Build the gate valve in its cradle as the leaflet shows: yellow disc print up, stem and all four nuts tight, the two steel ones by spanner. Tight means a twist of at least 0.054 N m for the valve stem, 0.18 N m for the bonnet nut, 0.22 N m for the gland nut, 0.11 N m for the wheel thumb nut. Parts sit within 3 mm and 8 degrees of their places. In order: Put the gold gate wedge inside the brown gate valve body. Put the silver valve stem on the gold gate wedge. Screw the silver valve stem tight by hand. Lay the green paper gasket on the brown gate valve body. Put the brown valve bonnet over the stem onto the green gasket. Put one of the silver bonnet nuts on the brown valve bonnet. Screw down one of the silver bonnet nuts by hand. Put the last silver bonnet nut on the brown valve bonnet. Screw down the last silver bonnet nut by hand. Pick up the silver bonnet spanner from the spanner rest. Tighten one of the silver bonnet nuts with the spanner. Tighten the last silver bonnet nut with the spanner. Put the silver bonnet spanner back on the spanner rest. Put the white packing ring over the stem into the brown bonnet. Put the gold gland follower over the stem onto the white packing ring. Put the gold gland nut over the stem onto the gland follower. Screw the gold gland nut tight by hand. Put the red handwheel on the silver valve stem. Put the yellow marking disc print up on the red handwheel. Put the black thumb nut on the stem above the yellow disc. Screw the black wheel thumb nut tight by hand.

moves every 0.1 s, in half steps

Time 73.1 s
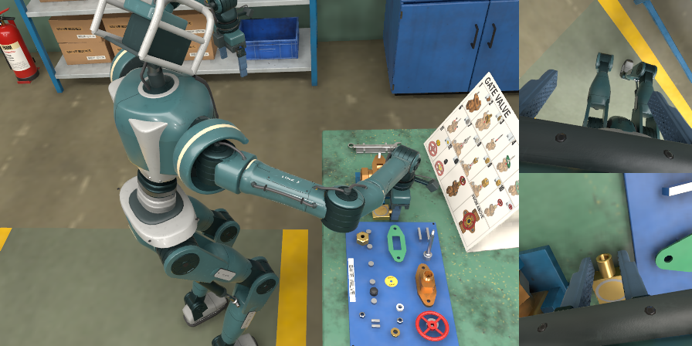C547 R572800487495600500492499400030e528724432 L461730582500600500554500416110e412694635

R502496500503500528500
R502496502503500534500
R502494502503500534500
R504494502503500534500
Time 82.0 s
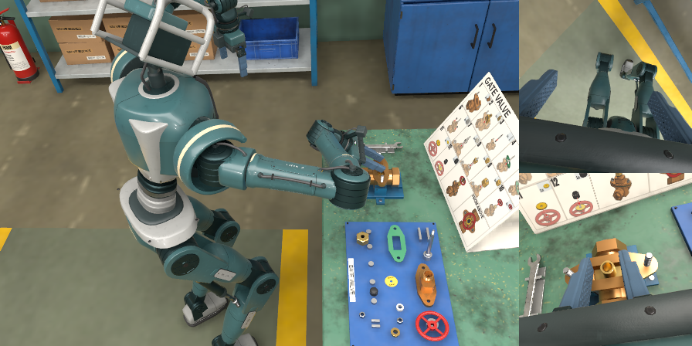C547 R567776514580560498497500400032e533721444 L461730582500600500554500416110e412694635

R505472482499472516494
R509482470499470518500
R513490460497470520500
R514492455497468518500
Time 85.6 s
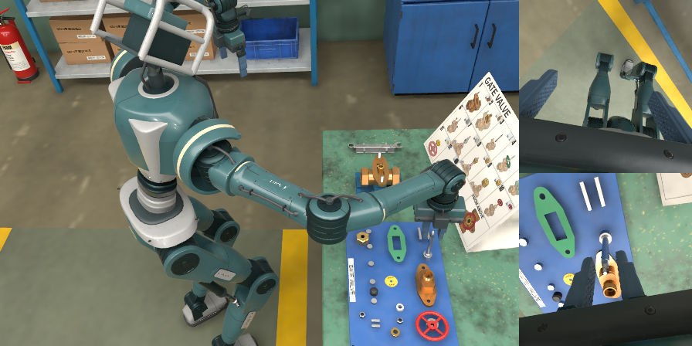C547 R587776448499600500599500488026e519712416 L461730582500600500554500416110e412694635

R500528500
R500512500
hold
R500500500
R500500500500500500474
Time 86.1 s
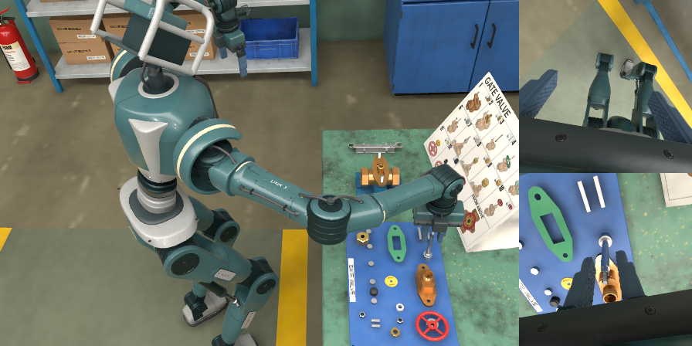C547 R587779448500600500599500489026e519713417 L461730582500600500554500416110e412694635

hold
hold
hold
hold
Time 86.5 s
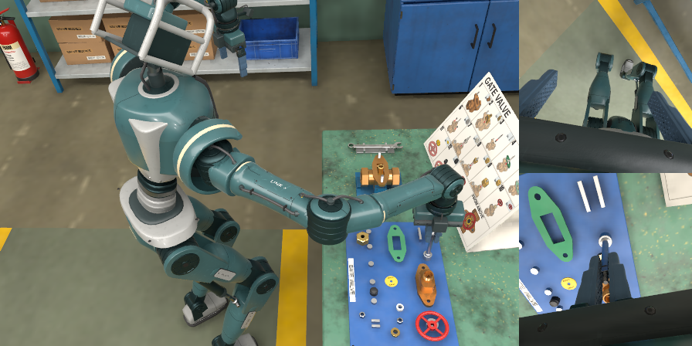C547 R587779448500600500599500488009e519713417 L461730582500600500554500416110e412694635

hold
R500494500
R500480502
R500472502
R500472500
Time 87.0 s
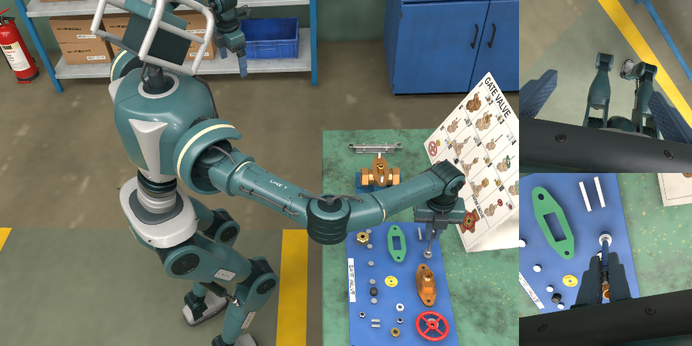C547 R587776448500600500599500489009e519712416 L461730582500600500554500416110e412694635

R500480500
hold
R500498500
hold
hold
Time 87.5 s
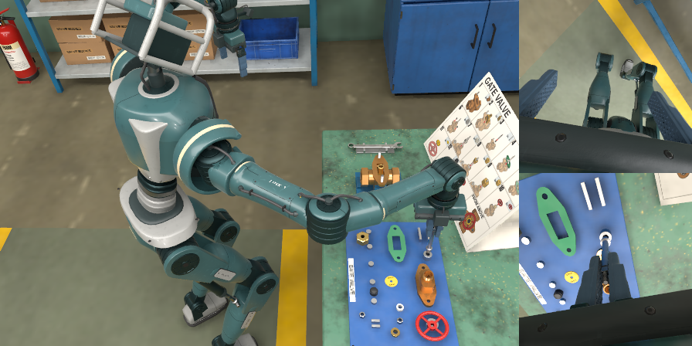C547 R587773448500600500599500488009e519712416 L461730582500600500554500416110e412694635

R498484504500492500500
R496470510500486500500
R493472526500476500500
R488484542500468500500
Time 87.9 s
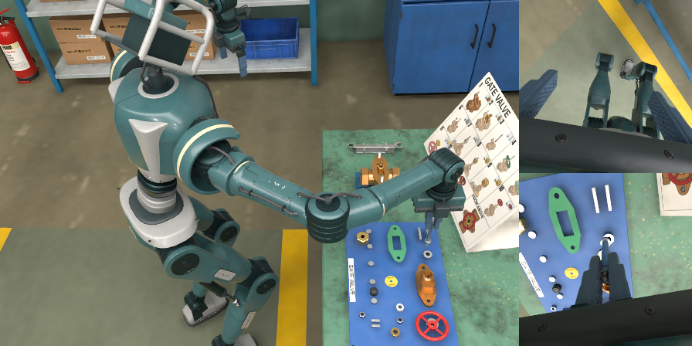C547 R585768452500600500600500502009e519711416 L461730582500600500554500416110e412694635

R484490553500466500500e506488510
R482488553500464500500
R482486553500464500500
R484488553500464500500
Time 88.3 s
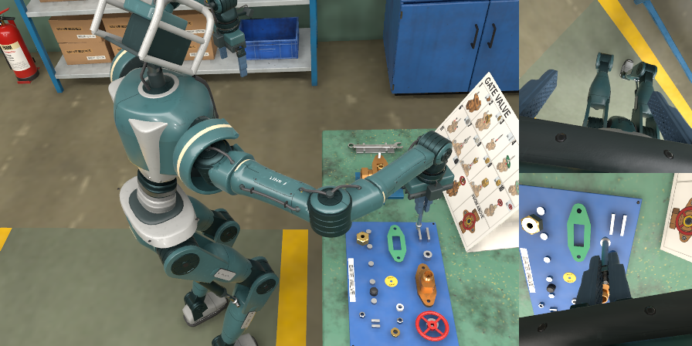C547 R581766463500600499596500529009e520709419 L461730582500600500554500416110e412694635

R484486553500464500500
R484486551500466500500
R484486553500466500500
R484488555500464502500
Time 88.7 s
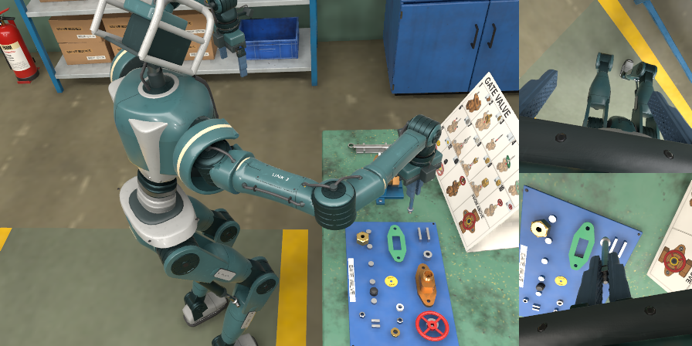C547 R578763474500600499585500553009e523708422 L461730582500600500554500416110e412694635

R482490555500464502500
R482490555502464500500
R484488555502464500500
R484486555500466500500
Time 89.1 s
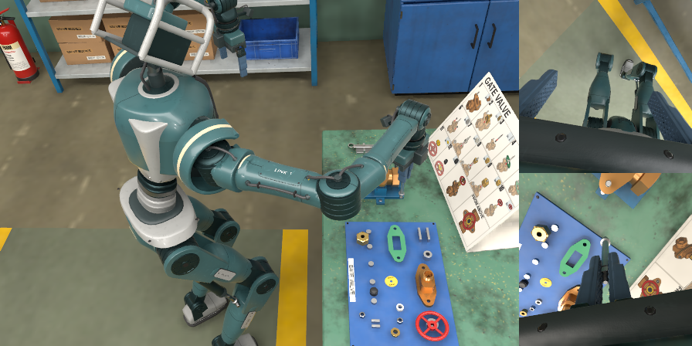C547 R574761486500600500567500574009e526707427 L461730582500600500554500416110e412694635

R484484555500466500500
R484484555500464500500e515484533
R484486555500464500500
R484488555500464500500
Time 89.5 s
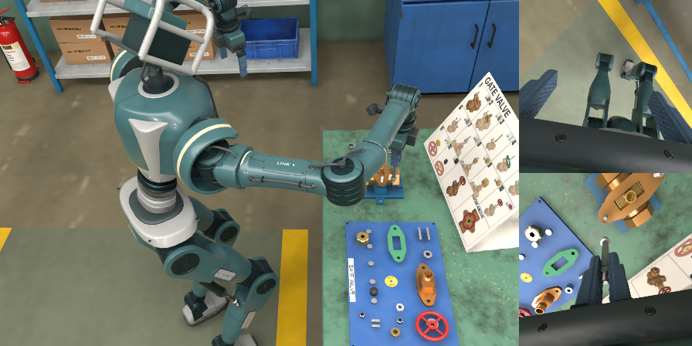C547 R570757498500600500545500589009e529704434 L461730582500600500554500416110e412694635

R484488555500464500500
R486488555500464500500
R484488553500466500500
R484490551500466500500
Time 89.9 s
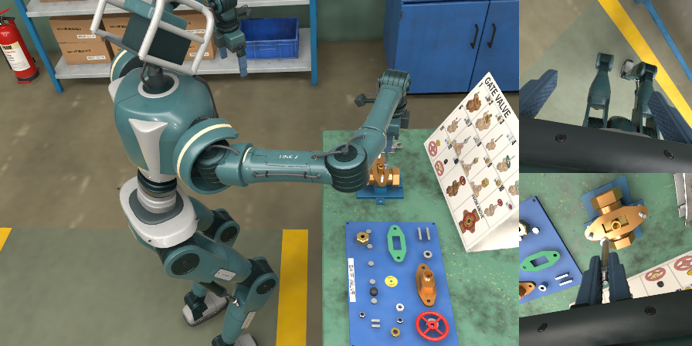C547 R566755510500600499520500598009e532703442 L461730582500600500554500416110e412694635

R487502540502472500500
R491516528502482500500
R494522512500492500500
R498520502
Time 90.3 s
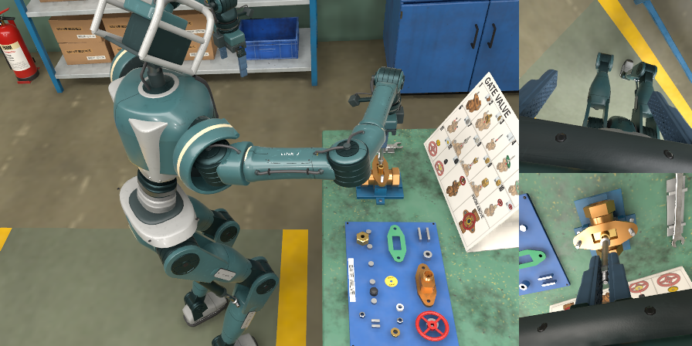C547 R565758515500600500508500600009e533703447 L461730582500600500554500416110e412694635

R500512500
R500504500500500500500
R500500500
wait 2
R502500498
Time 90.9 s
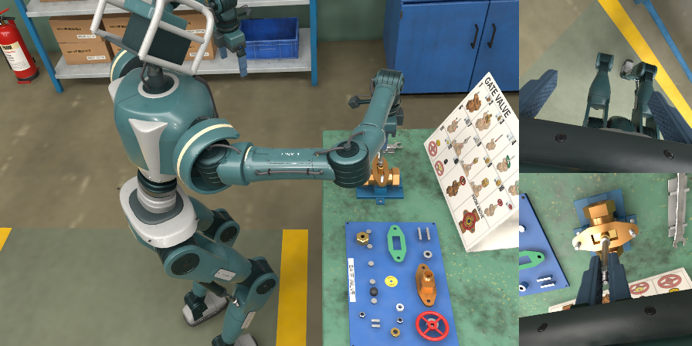C547 R565759515500600500508500600009e533704447 L461730582500600500554500416110e412694635

hold
R502502498
R502504498
R502506498
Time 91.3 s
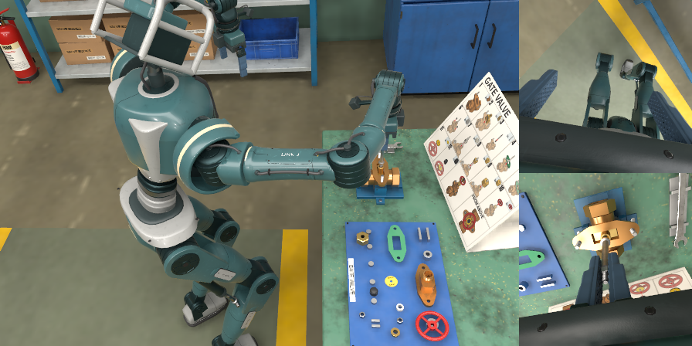C547 R565760514500600500508500600009e533704446 L461730582500600500554500416110e412694635

R500506500
R500506500
R500506500
R500506500
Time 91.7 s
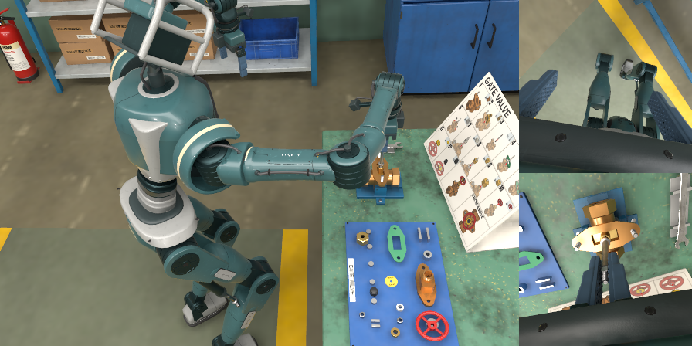C547 R565761514500600500508500600009e533705446 L461730582500600500554500416110e412694635

R500502500
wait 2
R500502500500544500500e498492498
R500502500500588500500
R500502500500604500500
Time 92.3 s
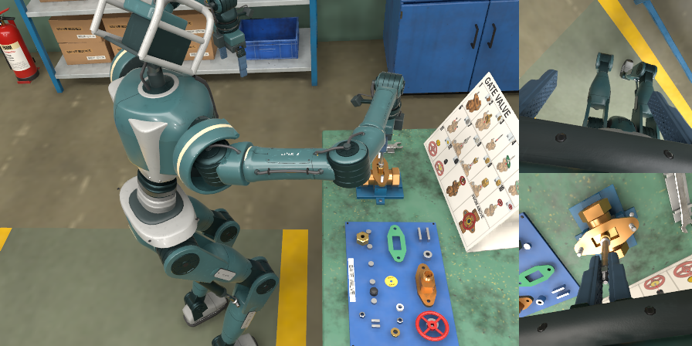C547 R565761514500600500539500592009e533704447 L461730582500600500554500416110e412694635

R500502500500604500500
R500502500500604500500
R500502500500604500500e500496502
R502502500500604500500
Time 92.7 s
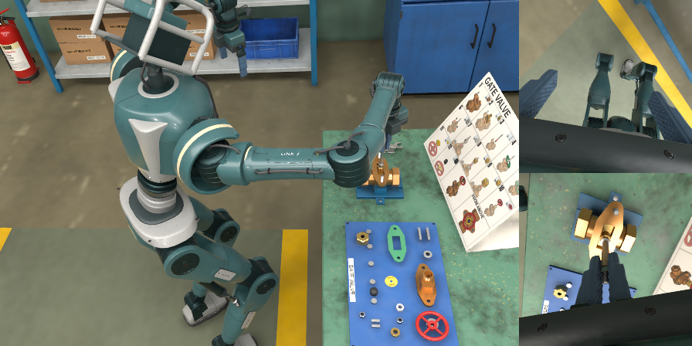C547 R565761514500600500593500538009e533703447 L461730582500600500554500416110e412694635

R502502500500604500500
R500502500500606500500e498492498
R500502500500606498500
R500502500500604498500
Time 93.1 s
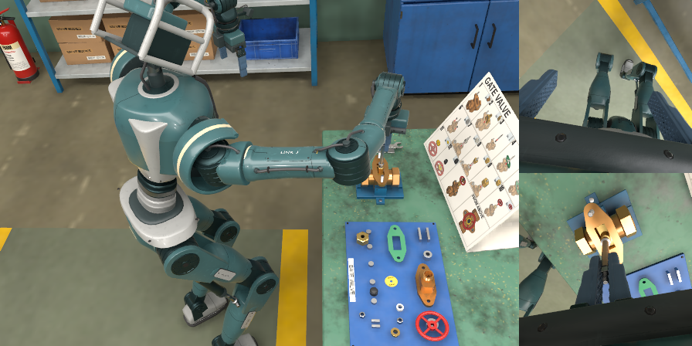C547 R565761514500600500592500461009e533702447 L461730582500600500554500416110e412694635

R502502500500604500500
R502502500500604500500
R502502500500604500500e500492504
R502502500500604498500
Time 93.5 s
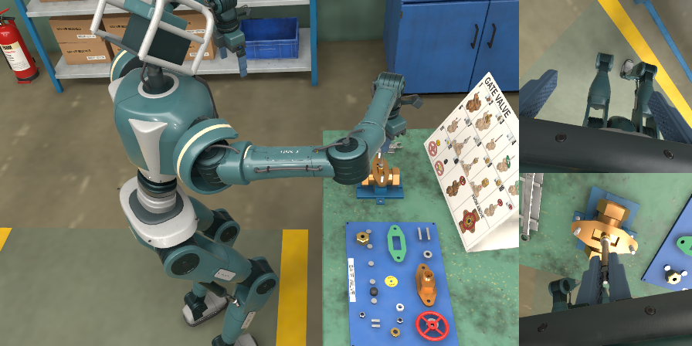C547 R566761514499600500539500408009e533701447 L461730582500600500554500416110e412694635

R502502500500606498500
R502502500500606498500
R502504500500604500500
R502502500500604500500e498490500
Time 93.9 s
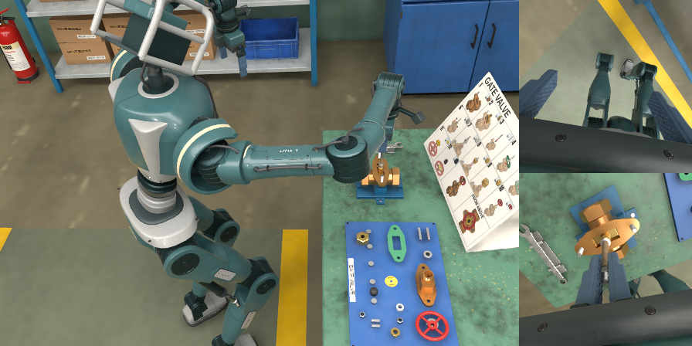C547 R566762514499600500462500407009e532701447 L461730582500600500554500416110e412694635

R502502500500606498500
R500502500500604498500
R502502498500604500500
R502502498500606500500
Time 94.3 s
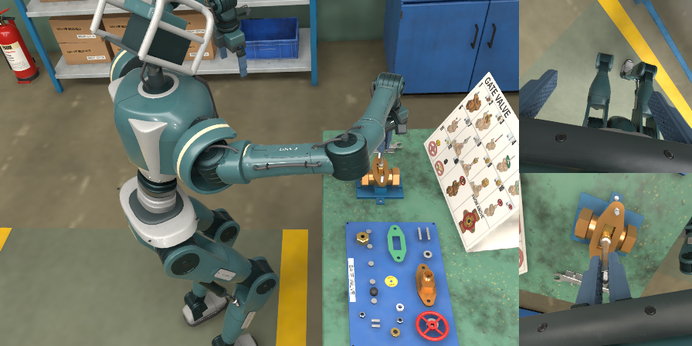C547 R566762514500600500408500461009e532699447 L461730582500600500554500416110e412694635

R500502498500598500500e498488502
R500502500500560500500
R500502500500522500500
hold
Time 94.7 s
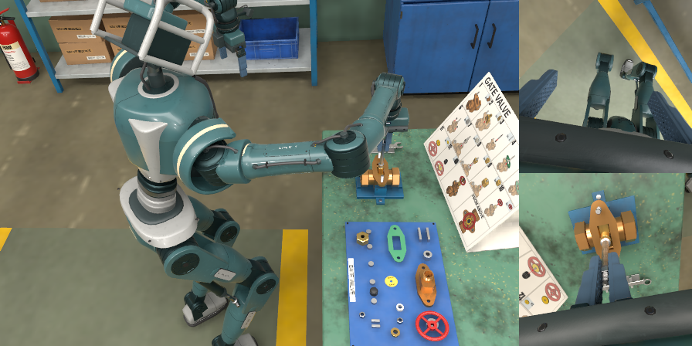C547 R566762514500600500400500507009e532698447 L461730582500600500554500416110e412694635

hold
R500502500500500500515
R500502500500500500509
hold
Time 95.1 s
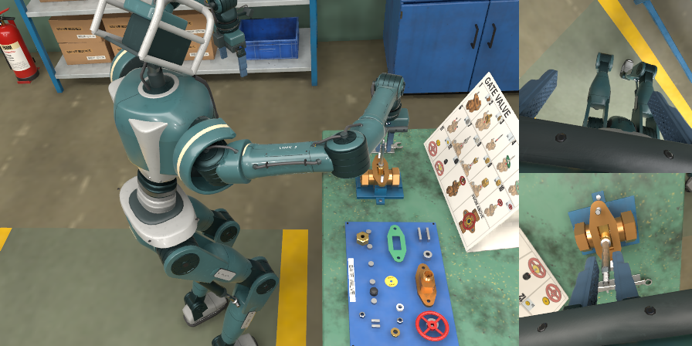C547 R566762514500600500400500508020e532698447 L461730582500600500554500416110e412694635

hold
R500500500500492500500
R500500500500454500500
R500500500500414500500
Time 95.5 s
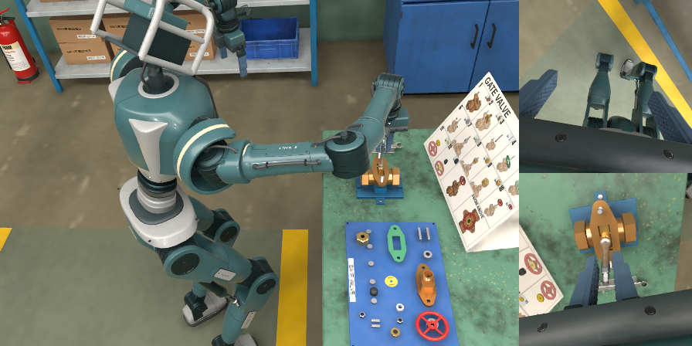C547 R566762514500600500400500493018e532698447 L461730582500600500554500416110e412694635

R500500500500396500500
R498500500500394500500
R500500500500392500500
R500500500500392500500
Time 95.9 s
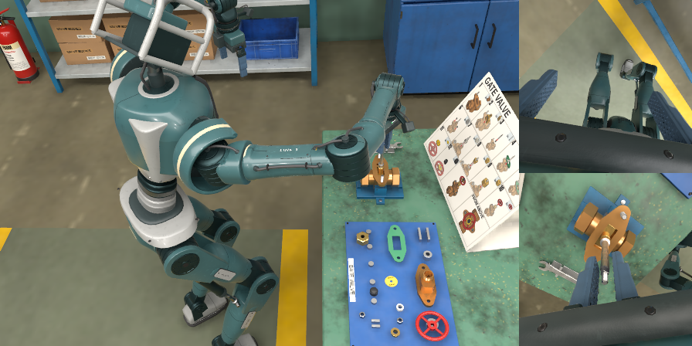C547 R566762514500600500435500424018e532700447 L461730582500600500554500416110e412694635

R500500500500392500500e500500500
R500500500500392500500
R500500502500392500500
R500500502500392500500
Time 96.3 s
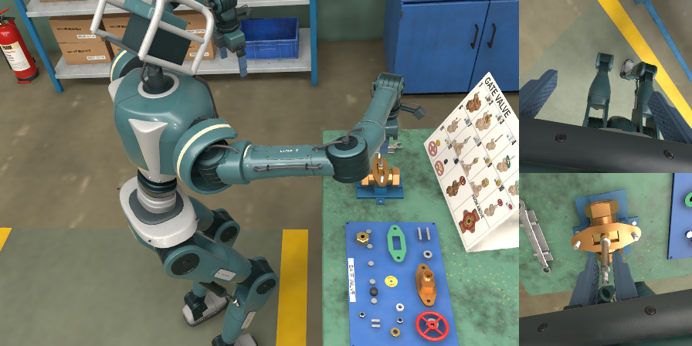C547 R565762514499600500509500400018e533701447 L461730582500600500554500416110e412694635

R500500500500392500500
R500500500500392500500
R502500500500392500500e500500500
R500500500500392500500
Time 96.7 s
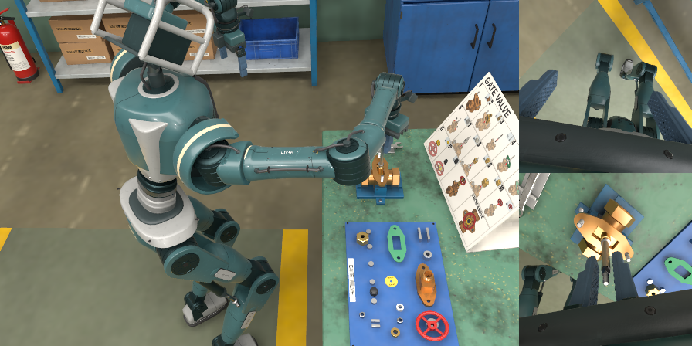C547 R566762515500600499578500438018e533702447 L461730582500600500554500416110e412694635

R500500500500392500500
R500500500500392500500
R500500500500392500500
R500500500500392500500e500500500
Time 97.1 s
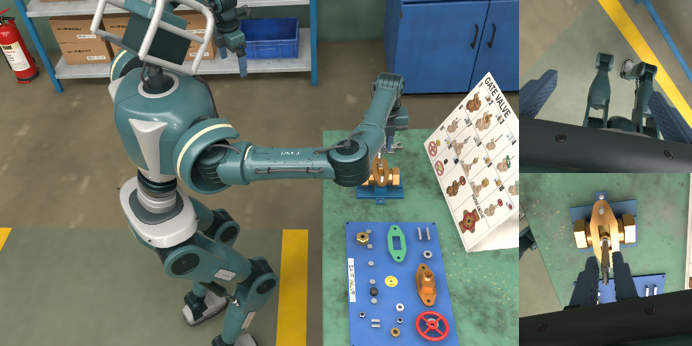C547 R565762515500600499599500514018e533704447 L461730582500600500554500416110e412694635

R500500500500392500500
R500500500500392500500
R500502500500392500500
R500500500500392500500
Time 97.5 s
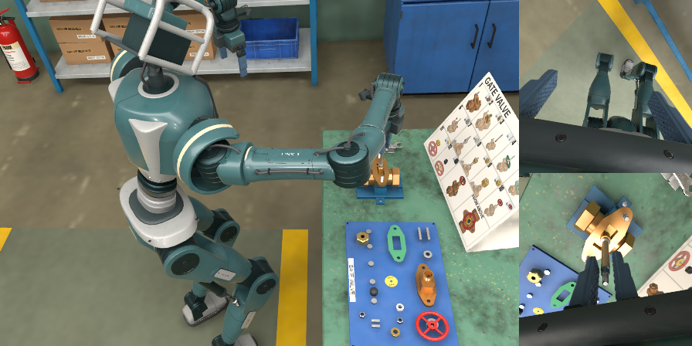C547 R565762514501600500558500581018e533704446 L461730582500600500554500416110e412694635

R500500500500392502500e500502500
R500500500500392502500
R500500502500392500500
R500500500500392500500
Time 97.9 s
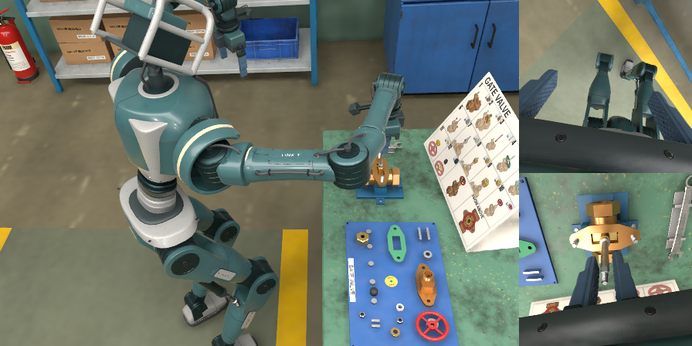C547 R565762514500600500482500598018e533705447 L461730582500600500554500416110e412694635

R500500500500392500500e500500500
R500500500500400498500
R500500500500436498500
R500500500
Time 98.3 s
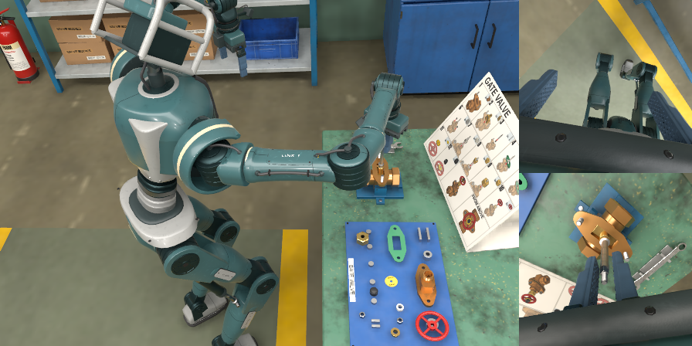C547 R565762514501600500424500565018e533706446 L461730582500600500554500416110e412694635

hold
R500500500500500500482
hold
hold
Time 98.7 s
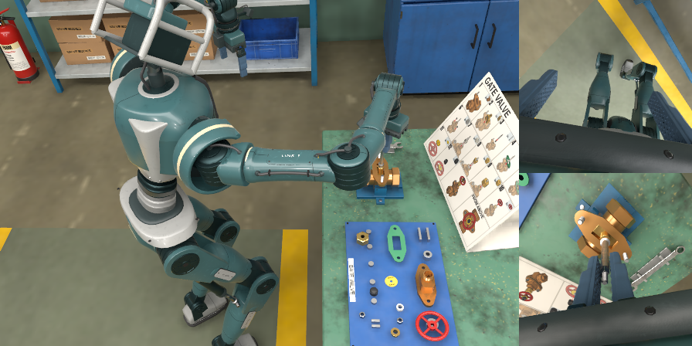C547 R565762514501600500423500564009e533706446 L461730582500600500554500416110e412694635

hold
R500500500500508500500
R500500500500546500500
R500500500500586500500
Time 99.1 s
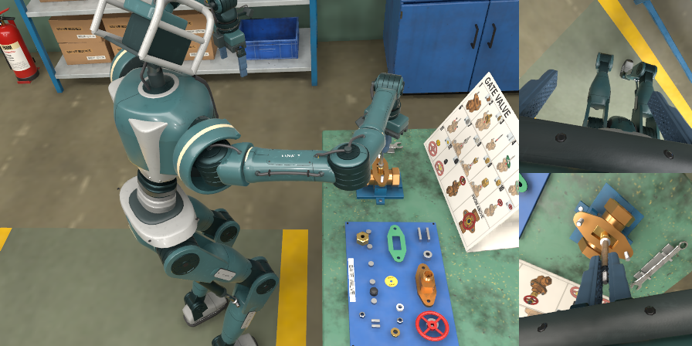C547 R565762514501600500433500574009e533706446 L461730582500600500554500416110e412694635

R500502500500604500500e500490504
R500502500500606502500
R500502500500608502500
R500502500500608500500
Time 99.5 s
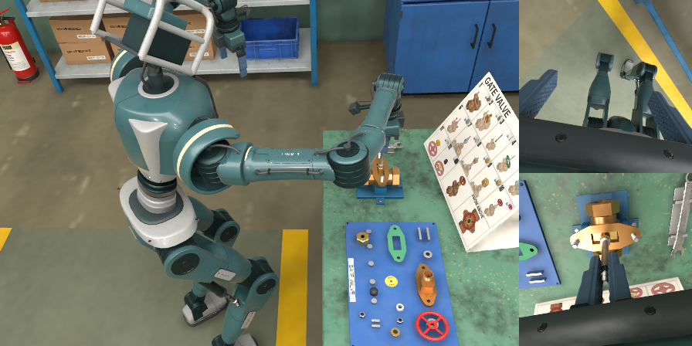C547 R565762514500600500506500600009e533704447 L461730582500600500554500416110e412694635

R498502500500608500500
R500502500500608500500
R500500502500608500500e498490500
R500500502502608500500
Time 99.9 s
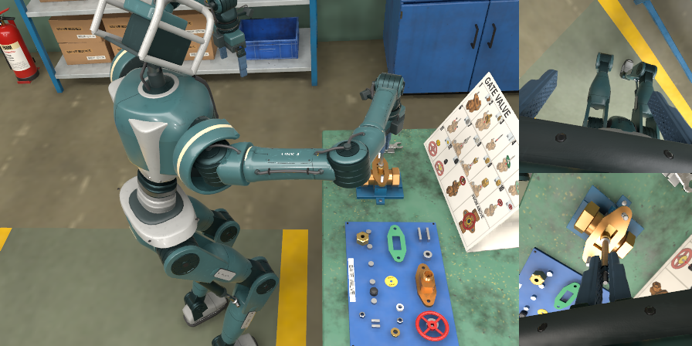C547 R565762514500600499576500565009e533704447 L461730582500600500554500416110e412694635

R500500500502608500500
R500500500502608500500
R500500502500608500500
R500500502500608500500
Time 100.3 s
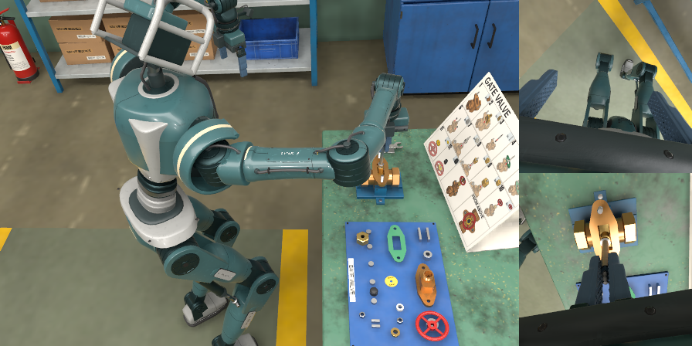C547 R565762514500600499599500490009e533703447 L461730582500600500554500416110e412694635

R500500502502608500500e498490498
R500500502502608498500
R500500502500608498500
R502500502500608500500
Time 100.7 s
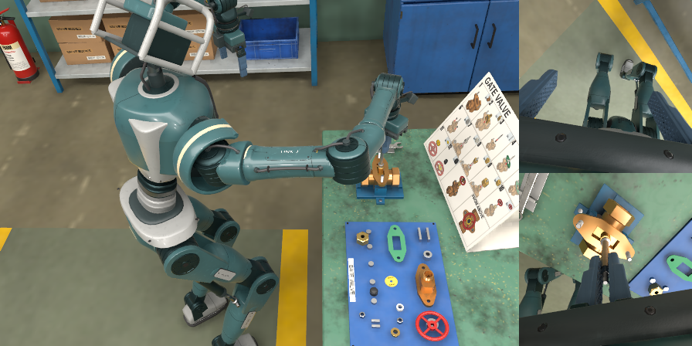C547 R565762515500600500561500421009e533702447 L461730582500600500554500416110e412694635

R502500500502608500500
R500500500500608498500
R500500500500608498500e498490500
R500500500500608500500
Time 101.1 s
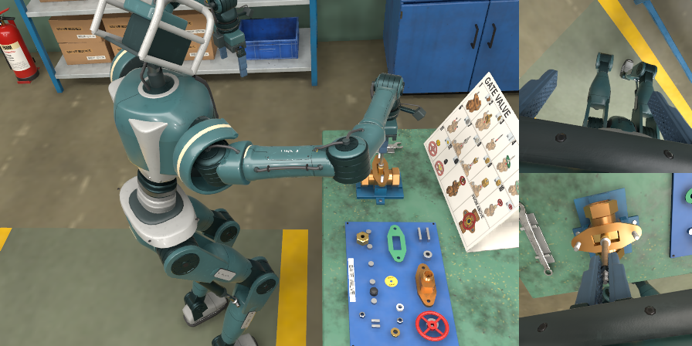C547 R565762514500600500485500401009e532701447 L461730582500600500554500416110e412694635

R500500500500608500500
R500500500500608500500
R500500500500608500500
R500500500500608500500e498488502
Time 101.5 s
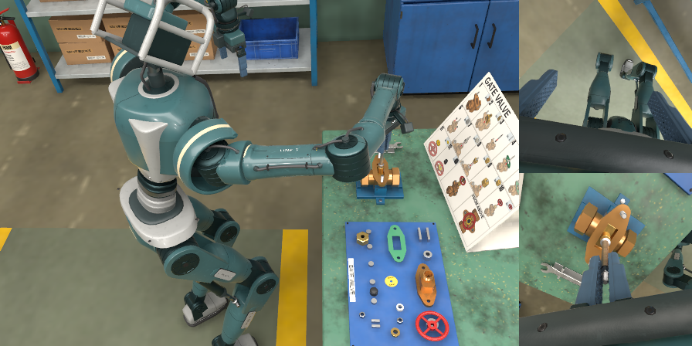C547 R566763514500600500418500442009e532700447 L461730582500600500554500416110e412694635

R500500500500608500500
R500500500500600500500
R500500500500564500500
hold
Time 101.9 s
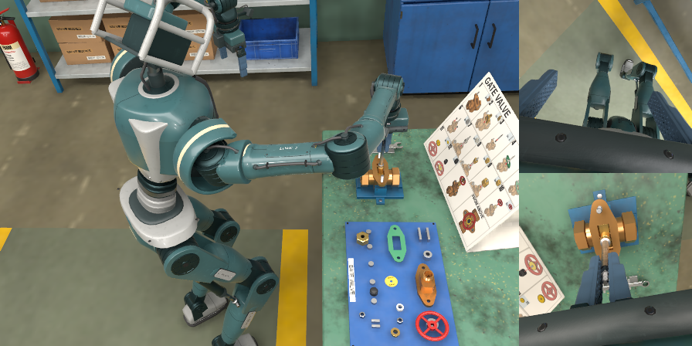C547 R565763514500600500400500503009e532698448 L461730582500600500554500416110e412694635

R500500500500504500500
hold
hold
R500500500500500500515
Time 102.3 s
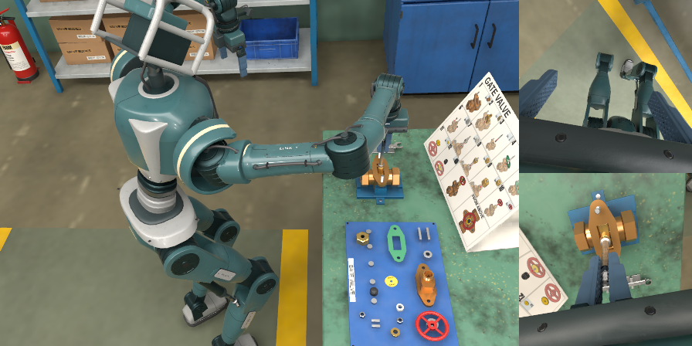C547 R565763514500600500400500507009e532698448 L461730582500600500554500416110e412694635

R500500500500500500509
hold
hold
R500500500500492500500
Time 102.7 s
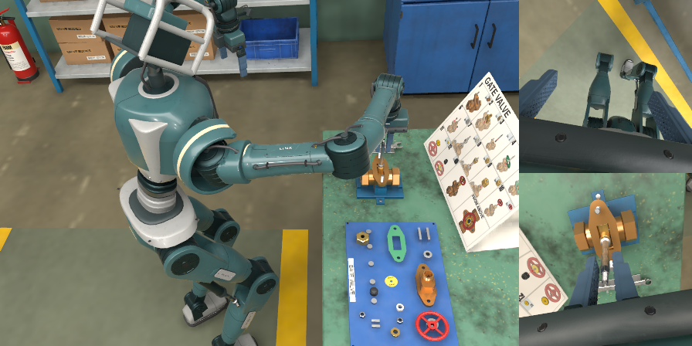C547 R565763514500600500400500507018e532698448 L461730582500600500554500416110e412694635

R500500500500454500500
R500500498500414500500
R500500498500396500500
R500500500500394500500e500500500
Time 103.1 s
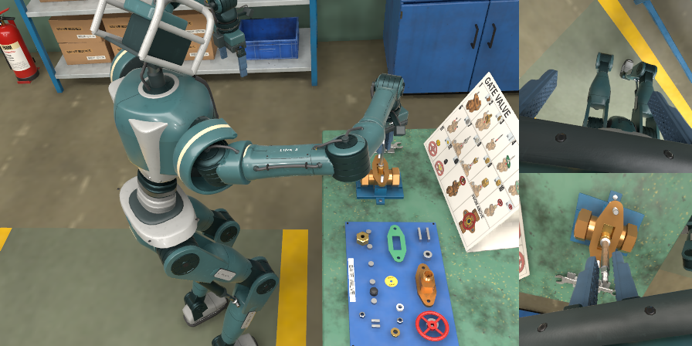C547 R566763514500600501415500447018e532700447 L461730582500600500554500416110e412694635

R500502500500392500500
R500500500500392500500
R500500498500392500500
R500500500500392498500
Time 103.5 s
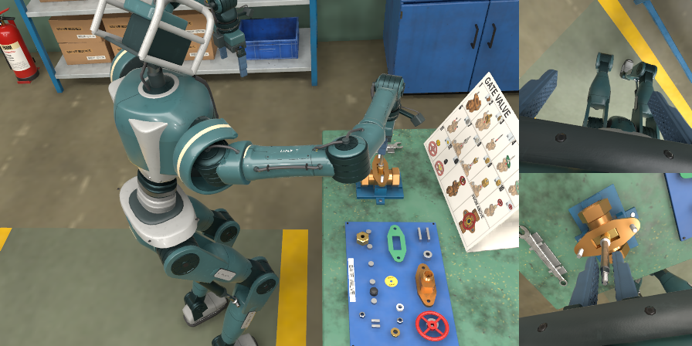C547 R566763514500600500479500402018e532701447 L461730582500600500554500416110e412694635

R500500500500392498500
R500500500500392500500
R500500500500392500500e500500500
R500500500500392500500
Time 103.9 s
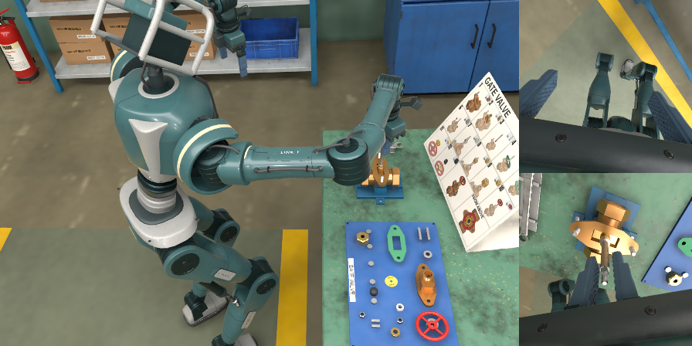C547 R565763514500600500556500417018e533702447 L461730582500600500554500416110e412694635

R500498502500392500500
R500500500500392500500
R500500500500392500500
R498502500500392500500e500500500
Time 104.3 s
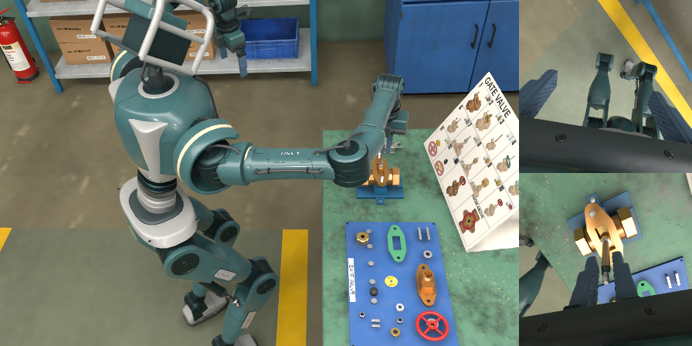C547 R565763515500600500599500484018e533704447 L461730582500600500554500416110e412694635

R500500500500392500500
R502498500500392500500
R502500500500392500500
R500500500500392500500
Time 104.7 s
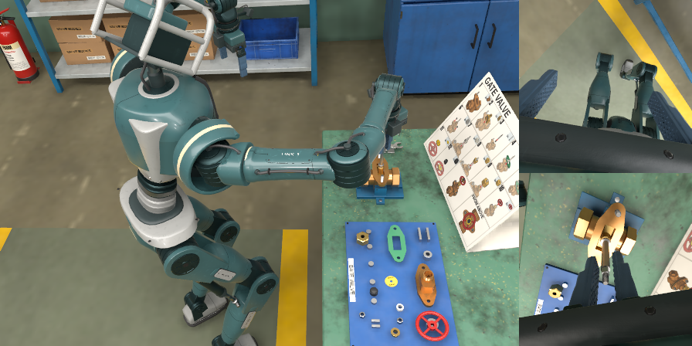C547 R565763514500600500580500560018e533704447 L461730582500600500554500416110e412694635

R500500500500392500500
R500500500500392500500e500498500
R500500500500392500500
R500498500500392500500
